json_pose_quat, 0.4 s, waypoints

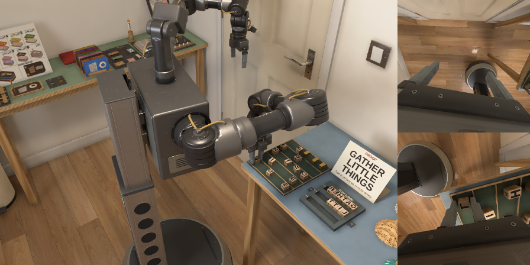R 388 -39 22, 0 0 -100, 99 14 0, 31. L 524 426 225, 0 0 -100, 0 -100 0, 110. Base. Camera -189 -1001 1070, 25 73 -63, 93 -36 -4
{"right": {"position": [0.388, -0.039, 0.022], "rotation": [0.000, 0.655, 0.756, 0.000], "gripper": 0.031}, "left": {"position": [0.524, 0.426, 0.225], "rotation": [0.000, 1.000, 0.000, 0.000], "gripper": 0.110}, "base": [0.000, 0.000, 0.000]}

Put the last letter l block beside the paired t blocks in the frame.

{"right": {"rotation": [0.001, 0.655, 0.756, 0.000], "gripper": 0.000}, "left": {"position": [0.523, 0.427, 0.226]}, "base": [0.000, 0.000, 0.001]}
